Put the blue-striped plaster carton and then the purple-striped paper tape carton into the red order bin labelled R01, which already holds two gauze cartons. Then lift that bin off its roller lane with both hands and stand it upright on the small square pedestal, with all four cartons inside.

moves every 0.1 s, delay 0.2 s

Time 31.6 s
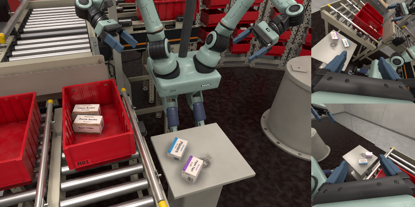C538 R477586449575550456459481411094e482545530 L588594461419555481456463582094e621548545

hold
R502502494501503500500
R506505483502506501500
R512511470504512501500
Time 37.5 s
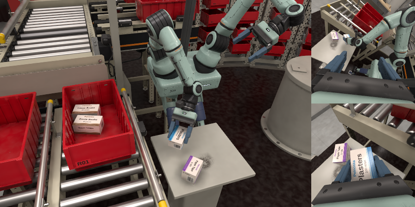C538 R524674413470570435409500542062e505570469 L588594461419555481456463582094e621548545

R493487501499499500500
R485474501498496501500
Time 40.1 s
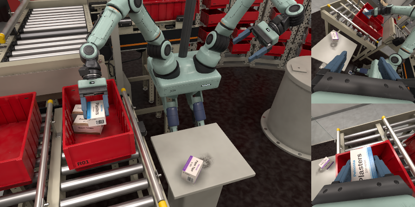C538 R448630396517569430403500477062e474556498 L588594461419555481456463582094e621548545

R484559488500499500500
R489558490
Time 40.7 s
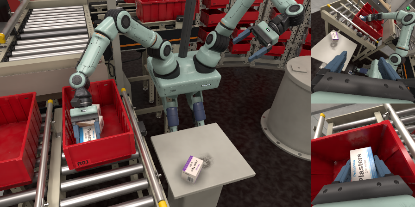C538 R440656390519570431404500473062e463572484 L588594461419555481456463582094e621548545

R499529498
R500520499
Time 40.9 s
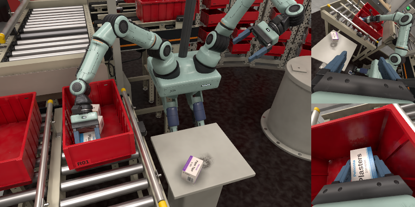C538 R440663390519570431404500473062e460576482 L588594461419555481456463582094e621548545

hold
hold
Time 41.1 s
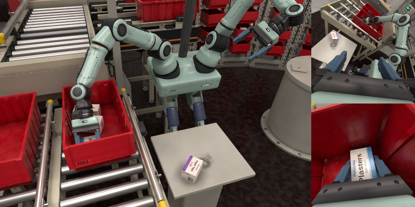C538 R440667389519570431404500473062e459580481 L588594461419555481456463582094e621548545

hold
hold
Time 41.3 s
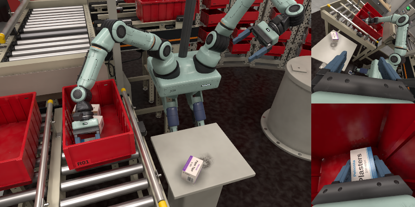C538 R439669389519570431404500473062e458581480 L588594461419555481456463582094e621548545

R500500500500500500514
R500500500500500500508
R500497500
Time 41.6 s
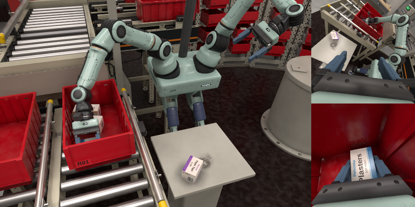C538 R439669389519570431404500473062e458581480 L588594461419555481456463582094e621548545

R500486500
R500472500
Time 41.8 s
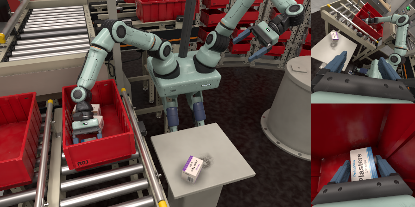C538 R439669389519570431404500473069e458581480 L588594461419555481456463582094e621548545

R501456500
R503444502
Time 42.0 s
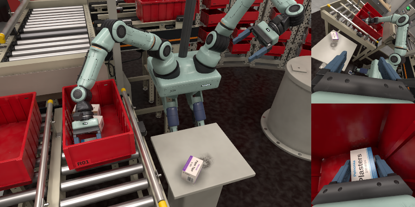C538 R439668389519570431404500473070e458581481 L588594461419555481456463582094e621548545

R506434503
R510430505
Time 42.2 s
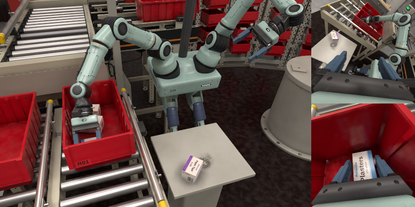C538 R439662389519570431404500473070e460577482 L588594461419555481456463582094e621548545

R517429504500501500500
R526433503499502500524
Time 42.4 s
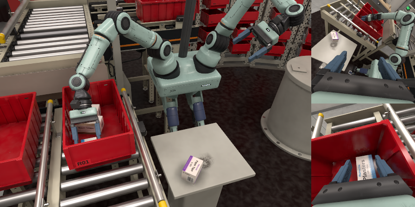C538 R440653390519570431404500473070e463572484 L588594461419555481456463582094e621548545

R540443498497504499500
R552455494495506499500
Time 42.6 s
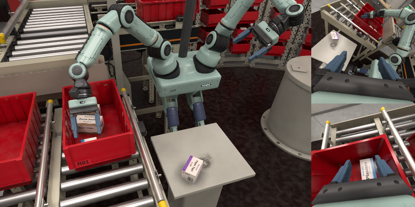C538 R442641390519569431404500474070e467566487 L588594461419555481456463582094e621548545

R562471490494508499500
R568483487493509499500
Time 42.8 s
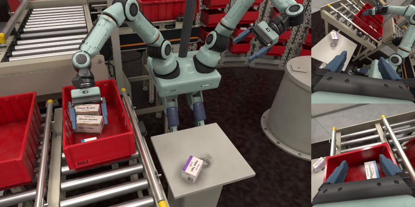C538 R447631391518569430403499475094e471561491 L588594461419555481456463582094e621548545

R571493486493510499500
R570498486493510499500
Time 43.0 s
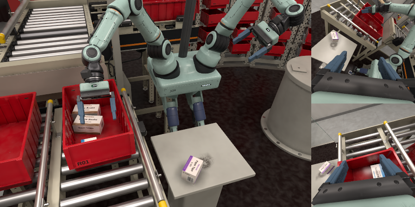C538 R456626389515566427402499479094e475556495 L588594461419555481456463582094e621548545

R562502489494509500500
R554504491496508500500
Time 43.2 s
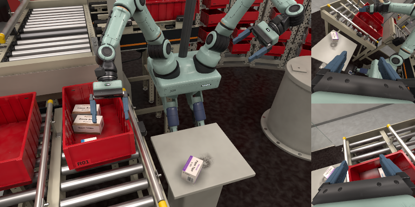C538 R467624387512563423401499484094e478554497 L588594461419555481456463582094e621548545

R547506493496508500500e513500492
R549511494497509499500e516502487
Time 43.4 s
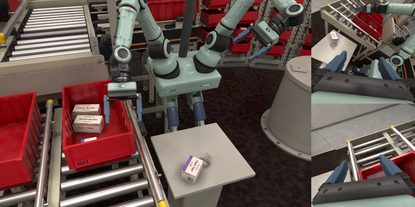C538 R478624385508561421401499490094e480553497 L588594461419555481456463582094e621548545

R556516495497511499500
R561524497498512499500
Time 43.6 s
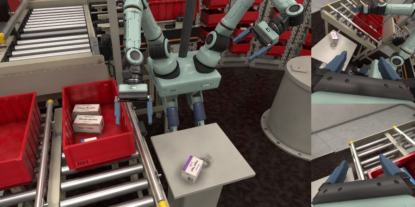C538 R485625384504559419400499494094e482553496 L588594461419555481456463582094e621548545

R562531499499514499500
R560539502500515499500
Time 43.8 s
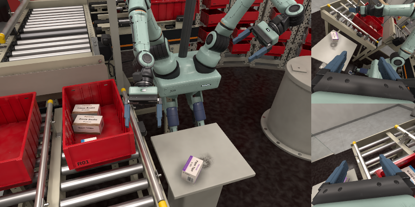C538 R494627383500557418400500499094e484554494 L588594461419555481456463582094e621548545

R558545505502516499500
R553550509503516499500
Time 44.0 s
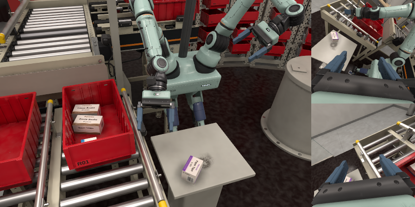C538 R503631382495557418400500507094e488555489 L588594461419555481456463582094e621548545

R549554512504516499500
R545558514505516499500
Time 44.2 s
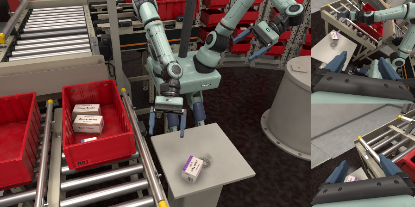C538 R513638383488557419401501515094e492558483 L588594461419555481456463582094e621548545

R542560515506516498500
R540560515506516498500
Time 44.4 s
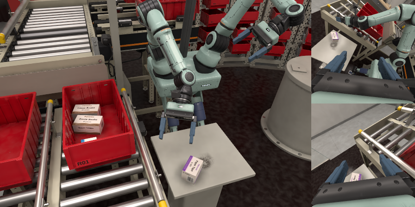C538 R521646384481559421403501524094e498563477 L588594461419555481456463582094e621548545

R538558516506515498500
R533550514505513499500
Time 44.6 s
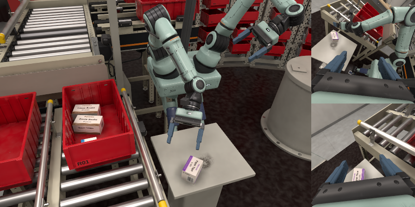C538 R527655387475561425405501532094e504568471 L588594461419555481456463582094e621548545

R526540512504511499500
R517527508
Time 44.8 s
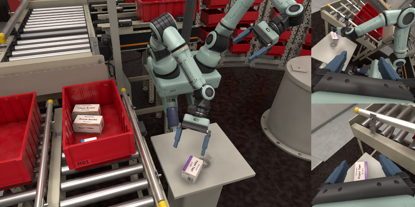C538 R534665389470564429408501540094e511575466 L588594461419555481456463582094e621548545

R510515504
hold
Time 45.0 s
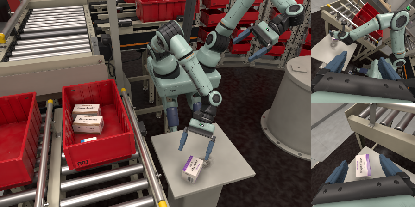C538 R538672391465566433411500546094e516580462 L588594461419555481456463582094e621548545

hold
R500500500
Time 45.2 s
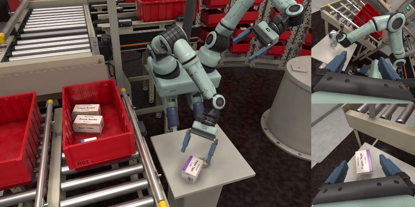C538 R540675392464567435413500549094e519583461 L588594461419555481456463582094e621548545

hold
hold
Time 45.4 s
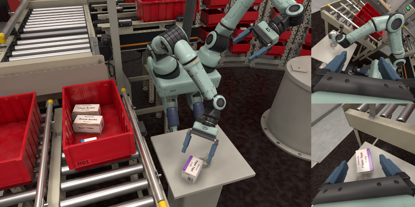C538 R541676392464567435413500549094e519583461 L588594461419555481456463582094e621548545

R498508497
R495520492
R492531486
R491538482500499500500
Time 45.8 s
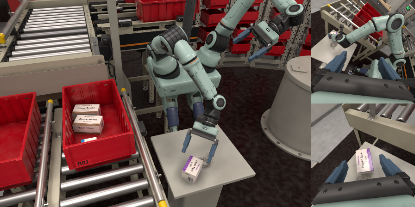C538 R541676392464567435413500549094e519583461 L588594461419555481456463582094e621548545

R490537482
R490533483
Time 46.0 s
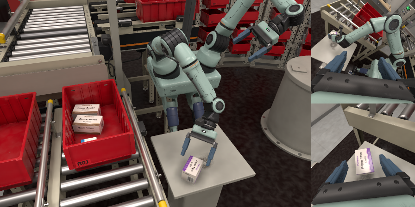C538 R540680390464567435413500549094e520587459 L588594461419555481456463582094e621548545

R493523488
hold
